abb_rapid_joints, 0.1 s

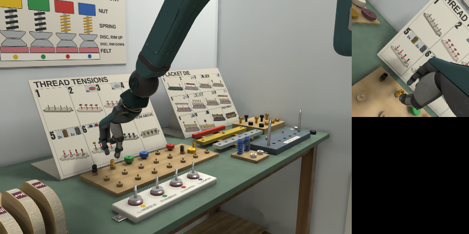R joints -9 81 64 -3 0, 739 129 63, 2 0 -100, 99 17 2, 14, tips 15 26 124, 15 67 125, 7 44 74. Torso joints 840. Camera -18 574 341, 72 -66 -20, -68 -74 0
MoveAbsJ [-9.5,81.1,64.2,-3.5,-0.1], vmax, fine, tool0;
g_MoveTo 14.3;
Set_thumb [15.1,26.3,124.1];
Set_index [15.4,67.3,125.3];
Set_middle [6.6,43.9,73.7];
Set_torso [839.9];

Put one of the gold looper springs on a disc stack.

MoveAbsJ [-9.6,83.0,62.5,-3.6,0.0], vmax, fine, tool0;
g_MoveTo 14.0;
Set_thumb [15.2,26.2,124.1];
Set_index [14.9,67.2,125.3];
Set_middle [6.6,43.5,73.1];
